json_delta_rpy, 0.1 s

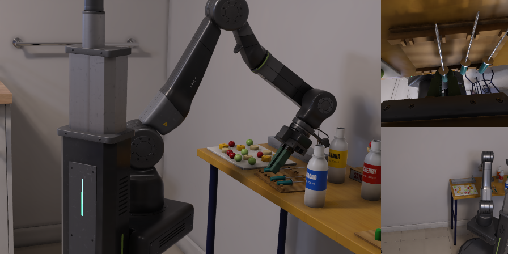R 236 -333 859, -41 42 -81, -71 -70 0, 11. Base. Camera -1405 -838 1352, 88 41 -22, 43 -90 4

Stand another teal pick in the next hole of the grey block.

{"arm": {"position": {"x": 1.9, "y": 0.6, "z": 7.9}, "rotation": {"roll": -1.1, "pitch": -0.8, "yaw": -0.7}, "grip": 0.06}}
